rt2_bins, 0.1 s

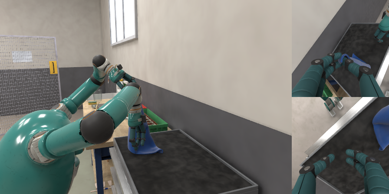R 414 -236 1094, 6 -1 -100, 61 79 3, 27, tips 0 -23 145, 12 22 146, -12 22 146. L 461 5 1300, 69 -39 -61, -72 -48 -50, 0, tips 0 7 145, 12 -4 147, -12 -1 147. Camera 203 -1064 1469, 28 94 -19, 96 -29 -2

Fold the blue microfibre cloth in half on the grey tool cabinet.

0 128 128 128 128 128 128 199 128 128 128 128 128 128 128 128 128 128 128 128 128 128 128 255 128 128 128 128 128 128 128 128 128
